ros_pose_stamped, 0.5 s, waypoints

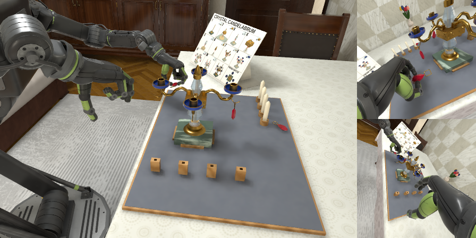R 372 -363 305, 14 11 -98, 77 61 18, 70, tips 15 4 124, 24 89 125, 6 89 125, -10 40 66, -21 39 60. L 585 93 114, 8 -34 -94, -93 31 -19, 9, tips 17 -28 106, 18 -61 107, 6 -44 68, -10 -42 60, -22 -40 54. Base. Camera 440 -911 616, 13 83 -54, 99 -15 1
right_pose: {position: {x: 0.3724, y: -0.3626, z: 0.3054}, orientation: {x: 0.435, y: 0.896, z: 0.080, w: 0.037}}
right_gripper: {position: 0.0701}
right_thumb: {thumb_x: 0.0146, thumb_y: 0.0041, thumb_z: 0.1244}
right_index: {index_x: 0.0237, index_y: 0.0892, index_z: 0.1255}
right_middle: {middle_x: 0.0064, middle_y: 0.0892, middle_z: 0.1254}
right_ring: {ring_x: -0.0096, ring_y: 0.0400, ring_z: 0.0661}
right_little: {little_x: -0.0209, little_y: 0.0391, little_z: 0.0598}
left_pose: {position: {x: 0.5848, y: 0.0932, z: 0.1139}, orientation: {x: 0.565, y: -0.806, z: 0.164, w: 0.066}}
left_gripper: {position: 0.0092}
left_thumb: {thumb_x: 0.0174, thumb_y: -0.0284, thumb_z: 0.1061}
left_index: {index_x: 0.0180, index_y: -0.0610, index_z: 0.1073}
left_middle: {middle_x: 0.0063, middle_y: -0.0443, middle_z: 0.0675}
left_ring: {ring_x: -0.0104, ring_y: -0.0419, ring_z: 0.0596}
left_little: {little_x: -0.0218, little_y: -0.0402, little_z: 0.0544}
base: {forward: 0.0000, left: 0.0000, turn_left: 0.000}

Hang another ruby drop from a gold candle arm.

right_pose: {position: {x: 0.3724, y: -0.3625, z: 0.3054}, orientation: {x: 0.435, y: 0.896, z: 0.080, w: 0.037}}
right_ring: {ring_x: -0.0097, ring_y: 0.0402, ring_z: 0.0655}
right_little: {little_x: -0.0207, little_y: 0.0391, little_z: 0.0598}
left_pose: {position: {x: 0.5072, y: 0.0265, z: 0.1367}, orientation: {x: 0.711, y: -0.614, z: 0.309, w: 0.150}}
left_gripper: {position: 0.0070}
left_thumb: {thumb_x: 0.0174, thumb_y: -0.0292, thumb_z: 0.1054}
left_index: {index_x: 0.0185, index_y: -0.0586, index_z: 0.1063}
left_middle: {middle_x: 0.0063, middle_y: -0.0444, middle_z: 0.0672}
left_ring: {ring_x: -0.0105, ring_y: -0.0420, ring_z: 0.0590}
left_little: {little_x: -0.0214, little_y: -0.0406, little_z: 0.0540}
